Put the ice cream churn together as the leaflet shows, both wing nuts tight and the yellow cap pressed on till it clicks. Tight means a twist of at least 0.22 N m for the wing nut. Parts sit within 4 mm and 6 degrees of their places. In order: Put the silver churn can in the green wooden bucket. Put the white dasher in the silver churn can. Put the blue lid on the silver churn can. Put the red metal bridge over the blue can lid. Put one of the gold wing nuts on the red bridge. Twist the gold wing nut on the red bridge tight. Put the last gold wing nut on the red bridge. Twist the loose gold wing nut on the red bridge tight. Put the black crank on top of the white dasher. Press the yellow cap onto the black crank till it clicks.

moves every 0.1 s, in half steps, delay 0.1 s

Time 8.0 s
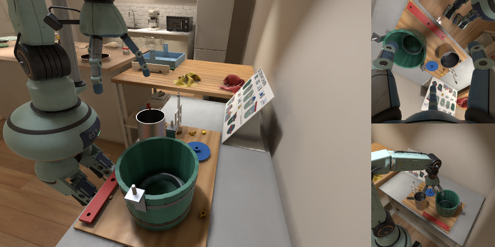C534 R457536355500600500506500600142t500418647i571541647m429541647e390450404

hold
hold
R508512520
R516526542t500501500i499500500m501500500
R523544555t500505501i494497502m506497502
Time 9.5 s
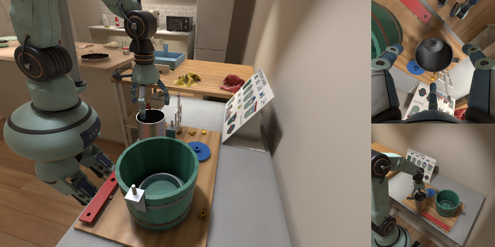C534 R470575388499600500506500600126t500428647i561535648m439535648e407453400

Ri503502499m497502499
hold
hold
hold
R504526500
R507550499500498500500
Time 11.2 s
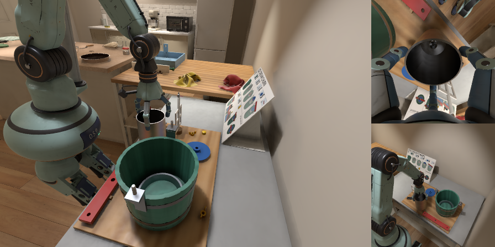C534 R471588388500600500505500600111t500437647i555532647m445532647e418457398

Rt500523499i470483497m530483497
Rt500521499
Rm525486497
R500500500i472483497
Rm526486497
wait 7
R500498500
R500484500
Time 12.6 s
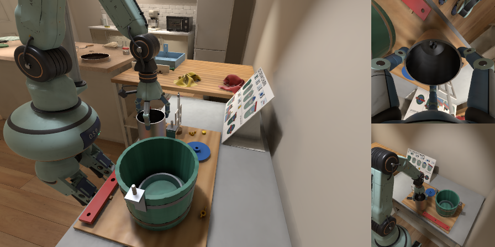C534 R471588388500600500505500600103t500440647i552530648m450529648e418457398

R498468499
R498464499
R497468501
R500480500
R500492500
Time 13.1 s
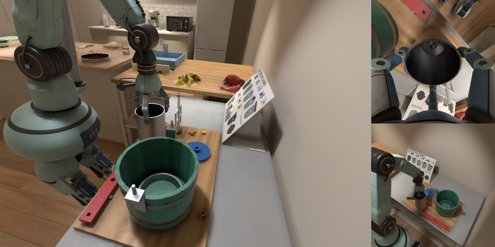C534 R471581388500600500505500600103t500439647i552530648m450529648e413455399

hold
hold
R500466500
R501434498
R502410496i473482497m526487497
R504400493
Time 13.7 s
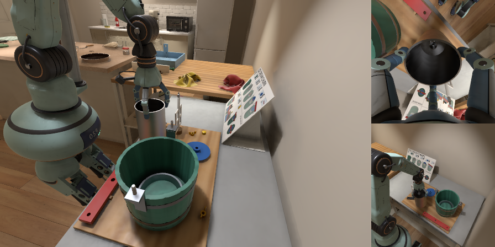C534 R471572388500600500505500600103t500439647i552530648m450529648e404452401

R506396485
R506394476
R508396468
R510400458
R515410445
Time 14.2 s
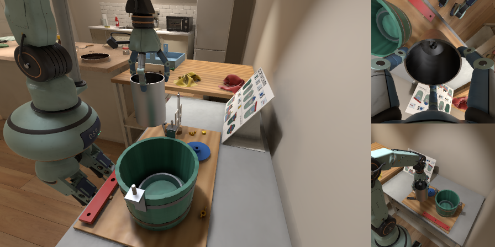C534 R473544382500600500505500600103t500439647i553530648m450529648e394450403

R520422431
R524444420
R526460410
R525478400
R525496396
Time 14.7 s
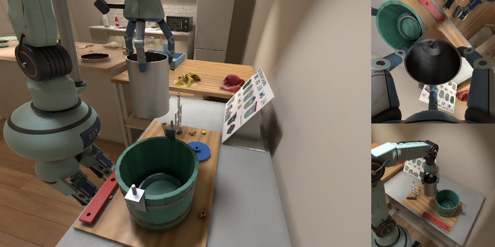C534 R478528364500600501505499600103t500439647i553529648m450529648e400451399

R523514399
R522528406
R518540413
R517548423
R512548446
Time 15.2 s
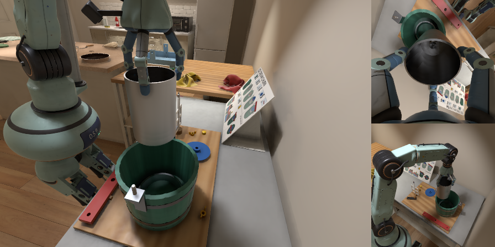C534 R484533338500600501505499600103t500439647i553529648m450529648e414457387

R508542468
R502524488i472484497m525486497
hold
hold
hold
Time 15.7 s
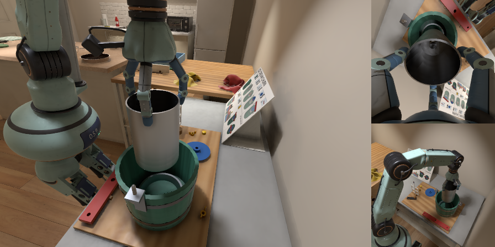C534 R486542329500600500505500600103t500439647i552530648m450529648e419461381

R500526500497500501500
R503554499
R502572496
R500576496
R501578498
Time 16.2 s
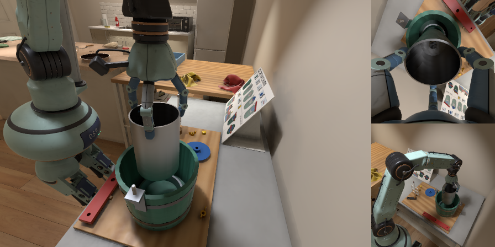C534 R486552329499600499505501600103t500439647i552530648m450529648e421462380

R502578501
R503574504
R504572505
R504558502
R501542498
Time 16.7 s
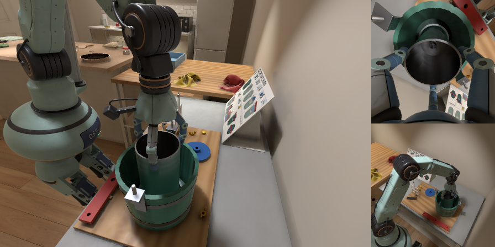C534 R487575329499600499505501600103t500439647i552530648m450529648e429468375

R499530497
R498526499
R498524499
R497522501
R498514499
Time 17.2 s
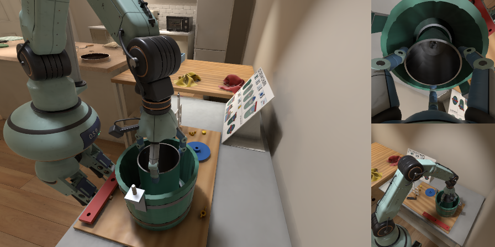C534 R487584329499600499505501600103t500440647i552530648m450529648e432471373

R500504500
hold
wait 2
R500502500t501514501i479487499m519489499
Rt500505500i493496500m506496500
Rt500499500i501501500m499501500
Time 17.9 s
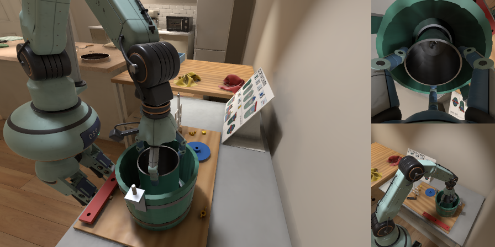C534 R487585329500600499505501600103t500439647i553529648m450529648e432471373

Rt500497500i503502500m497502500
Rt500495500i504502501m496503501
Rt500490500i508505500m491505500
Rt500494499i506504499m493504499
Ri502502499
Ri499500499
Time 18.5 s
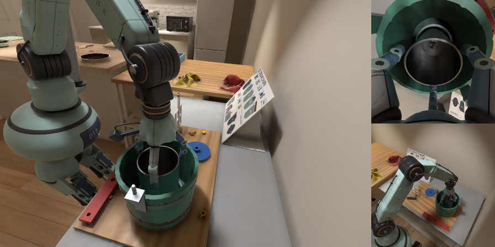C534 R487585329500600499505501600123t500430647i561535647m441534648e432471373

Rt500501500
hold
hold
R501472503t500501500
R502442510t500506501i494497501m505497501
R504426522t500505500i496498500m503498500
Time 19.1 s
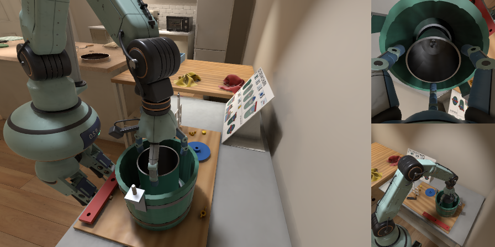C534 R487579329500600499505501600120t500432647i559534647m441534647e430469375

R507428539m507495500
R508444563502500501500t500502499i497499499m502499499
R509460583t500507499i492496499m506496499
R513476592t500509500i491495500m503498500
R517484601t500509500i492495500m508495500
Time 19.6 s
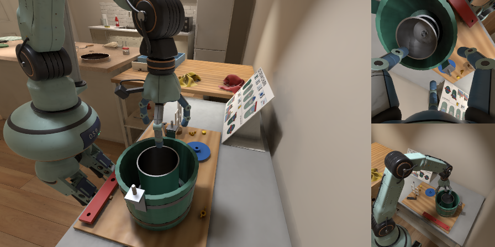C534 R489566345500600499505501600104t500440646i551530646m448530647e424462384

R515488605t500507500m509495500
R513490606t500506500i491495500m510495500
R509494608t500506500i491495500m510495500
R508496610t500506500i492495500m508495500
R510496611t500510500i491495500m509495500
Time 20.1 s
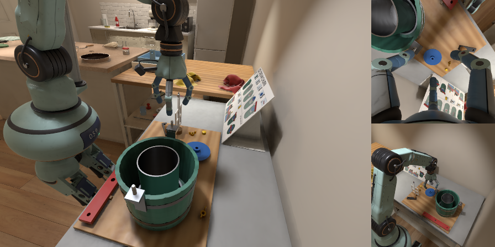C534 R492563373499600499505501600078t500451646i540523647m460523647e420458394

R513496610t500512500i492495500m508495500
R514500608t500512500i491495500
R513500606t500512500i492495500m509495500
R512500599503500499500t500510500i496497500m505497500
R510504589t500505500i496497500m505497500
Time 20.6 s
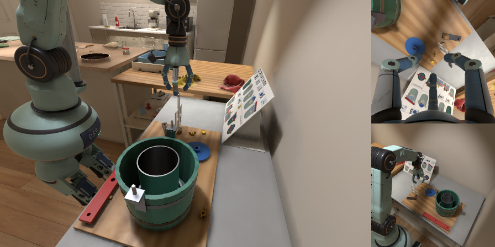C534 R495562403500600499505501600049t500468646i528516647m471517647e419458402

R507516565t500505500i496497500m505497500
R505522539i496498500
R502516517t500505499i494497498m507496498
Rt500501500i499500500m502499499
Ri499500500
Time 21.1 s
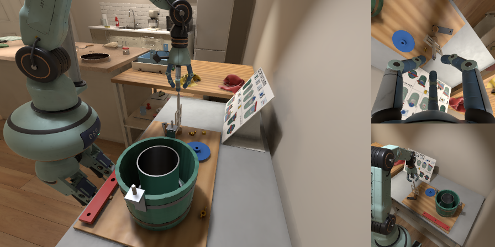C534 R496566416500600499505501600034t500475646i522513646m479512646e422459407

Rm498501501
R500504500
R500520500
R500538500
R499548502
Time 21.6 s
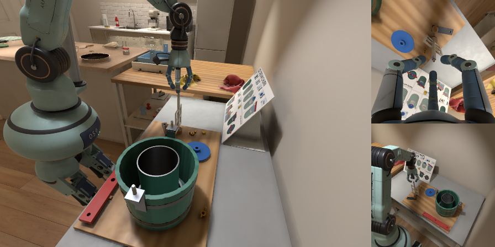C534 R496570416500600500505500600036t500475646i522513646m477513647e424460407

R499552502
R501546503
R500536500
R500520500
R500508500
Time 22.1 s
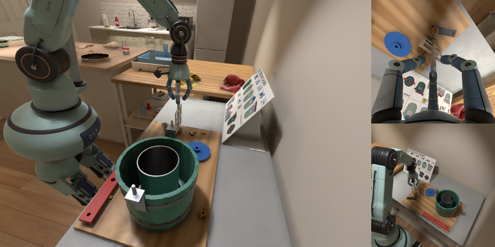C534 R496581416500600500505500600036t500475646i522513646m477513647e430463407

hold
Rt500504500i496498500m505497500
hold
Rt500504500i496498500
Rt500504500i496498500m505497500
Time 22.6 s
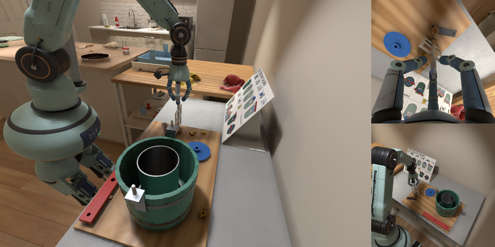C534 R496581416500600500505500600027t500478646i519511646m482511647e430463407

Rt500504500i496498500
Rt500501500i500499500m501499499
Rt500505498i493496497m507496496
Rt500499500i500499500m501499500
Rt500505498i494496497m507496497
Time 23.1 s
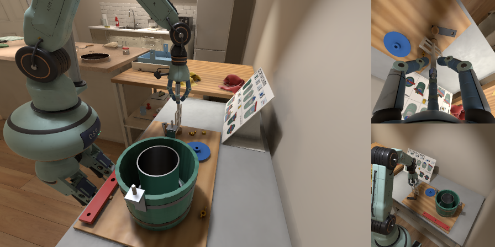C534 R496581416500600500505500600017t500483646i514508645m487507645e430463407

Rt500508497i490494495m510494495
Rt500502501i498499501m502499501
Rt500496502i504503503m496503503
Rt500504498i495497497m505497497
R500500500t500515493i483490489m517490489
Rt500521489i476486483m524486482
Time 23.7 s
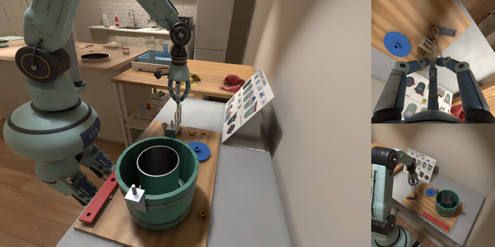C534 R496581416500600500505500600012t500484646i512507645m489506645e430463407

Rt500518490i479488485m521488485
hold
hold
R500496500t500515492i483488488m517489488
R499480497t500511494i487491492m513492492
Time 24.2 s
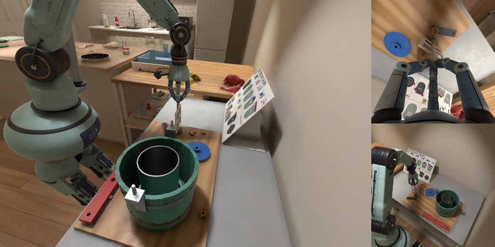C534 R496581416500600500505500600005t500488645i509506644m493505644e430463407

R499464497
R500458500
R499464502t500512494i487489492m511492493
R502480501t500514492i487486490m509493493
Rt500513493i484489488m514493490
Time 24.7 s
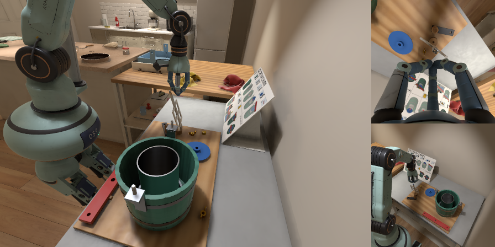C534 R496572416500600500505500600000t500490644i506504643m497500641e425461407

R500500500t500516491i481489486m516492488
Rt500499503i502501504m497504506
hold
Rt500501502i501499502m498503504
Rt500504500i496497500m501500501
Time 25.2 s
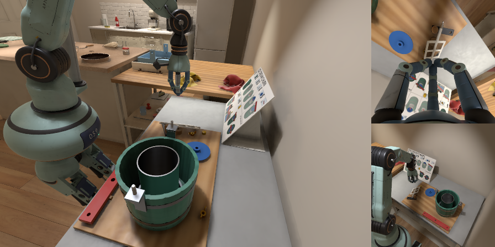C534 R496572416500600500505500600003t500489647i509505647m494503647e425461407

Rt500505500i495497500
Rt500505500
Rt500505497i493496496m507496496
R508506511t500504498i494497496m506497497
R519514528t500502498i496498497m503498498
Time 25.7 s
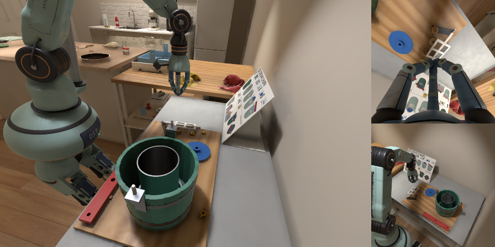C534 R497573417500600500506500600000t500492647i507503647m494503647e426461407

R526530541t500493499i506504499m493504499
R529548544t500494500
R530564547t500490500i509506500m489506500
R529572549t500490501i510506501m490506501
R530578551t500489500i510506500m490506500
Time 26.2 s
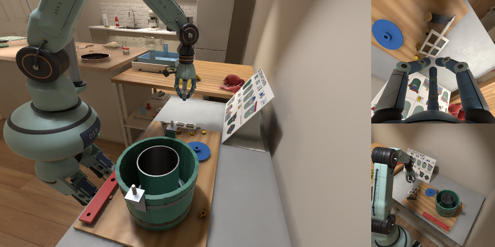C534 R504584427499600499505501600016t500484647i514508647m486508646e435467412

R531580552t500487500i511506500m489506500
R531580550t500491500
R526578545t500487500i512507500m488507500
R518566534t500492500
R513548523t500489500i511506500m489506500
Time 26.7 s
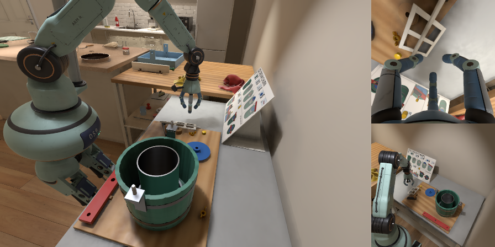C534 R512607441499600499505501600054t500464647i530517647m470517646e451485421

R507526513
R503510504i505503500m495503500
hold
hold
R500502500
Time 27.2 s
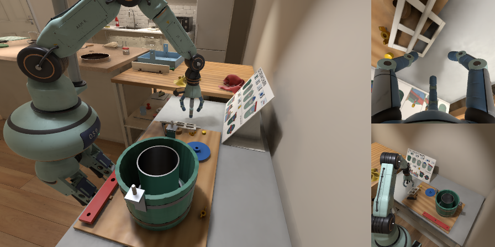C534 R513611442500600500505500600069t500458647i537521647m463521646e453488423

R499518502
R501536503
R501544503
R500542500
R500534500
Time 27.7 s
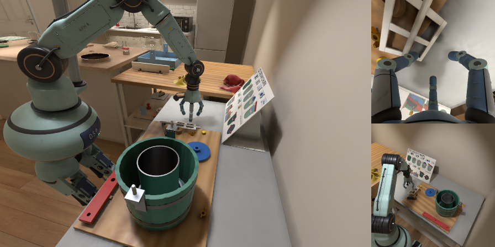C534 R513618443500600500505500600069t500458647i537521647m463521646e456492424

R502526501
R509512505
R519502507
R523498508
R526500507
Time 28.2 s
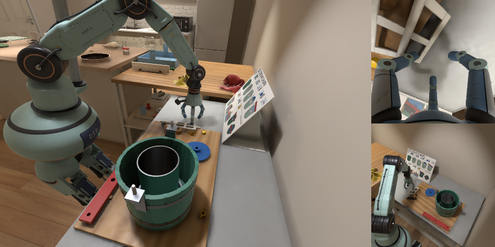C534 R516622444500600500505500600069t500458647i537521647m463521646e459497425

R526502507
R525502508
R523500508
R519498507
R513484505
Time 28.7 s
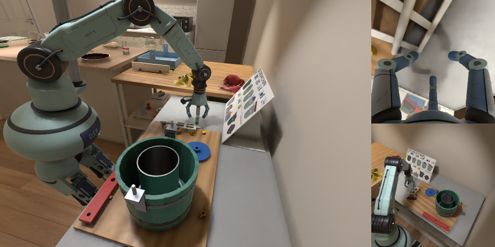C534 R522622446500600500505500600069t500458647i537521647m463521646e461501426

R505470503
R500458500
R498456499
R498460499
R498470499502502501500
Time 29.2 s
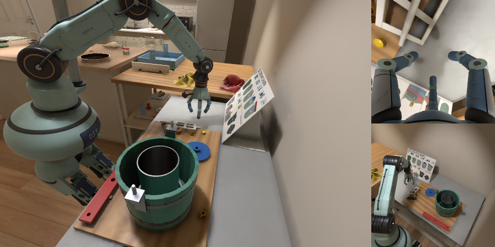C534 R523612446500600500505500600069t500458647i537521647m463521646e458496425

R500484500
R500496500500500500500
hold
hold
R477500492
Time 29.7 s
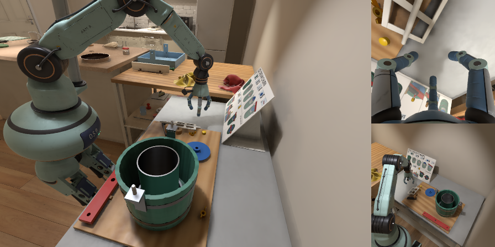C534 R523610446500600500506500600069t500458647i537521647m463521646e457494424

R455498483
R449496480
R459498483
R478500491
R494500499
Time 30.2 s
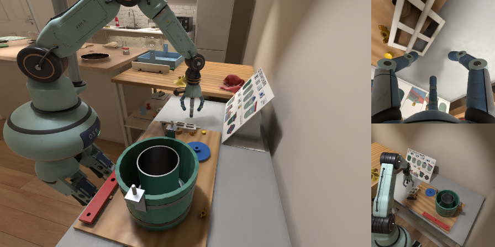C534 R512610442500600500506500600069t500458647i537521647m463521646e453487422

hold
hold
R500520500
R499538502
R500546500
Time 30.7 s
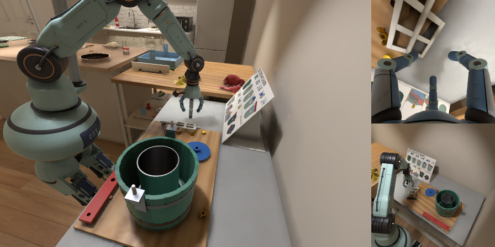C534 R512614443500600500506500600069t500458647i537521647m463521646e455489423

R500544500
R501536498
R503526499
R510514503
R519506507
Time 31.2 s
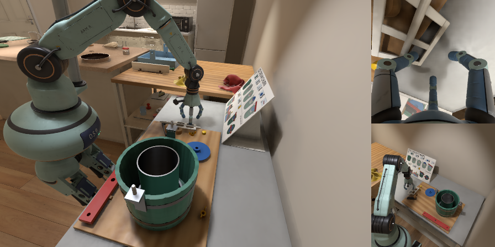C534 R513622443500600500506500600069t500458647i537521647m463521646e458494424

R524500510
R525500508
R522500509
R524500510
R524500510
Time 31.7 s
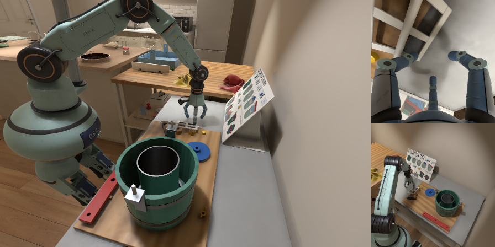C534 R519623445500600500506500600069t500458647i537521647m463521646e460499425

R520498508
R512484506
R504468502
R500454500
R500452500
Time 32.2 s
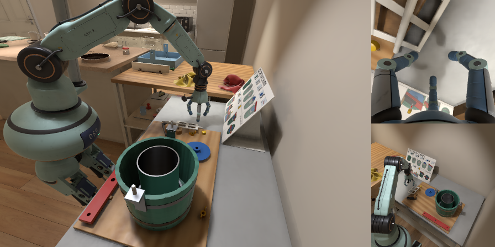C534 R522617447500600500506500600069t500458647i537521647m463521646e459498425

R500458500
R498470499
R499484497
R500496500
hold
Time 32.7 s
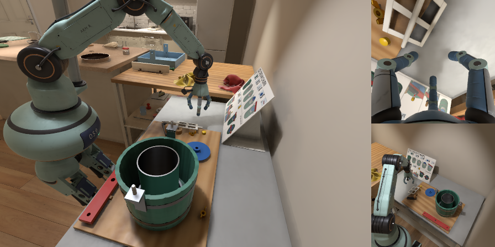C534 R522610446500600500506500600069t500458647i537521647m463521646e457494424

R500500500
hold
hold
R484498492
R468498483
R465496484
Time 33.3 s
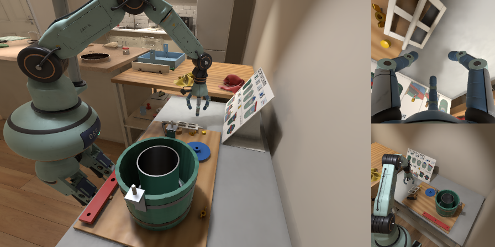C534 R520610445500600500506500600069t500458647i537521647m463521646e456493424

R470500489
R482500495
hold
R500500500
hold
R500504500
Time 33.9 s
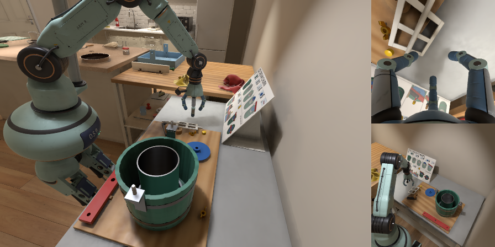C534 R515609443500600500506500600069t500458647i537521647m463521646e454488423

R498520499
R498538499
R498548499
R501546498
R500536500
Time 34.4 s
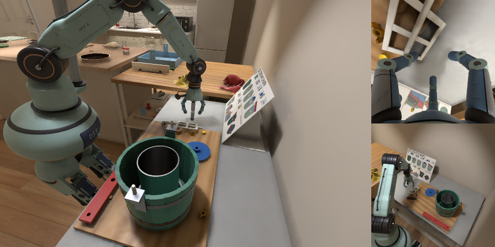C534 R515616443500600500506500600069t500458647i537521647m463521646e456492423

R502526501
R509514505
R520504506
R521502507
R521502507
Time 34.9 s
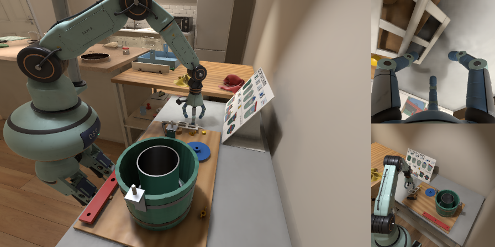C534 R517622444500600500506500600069t500458647i537521647m463521646e460498424

R524500506
R526500507
R525500508
R522498509
R513484505
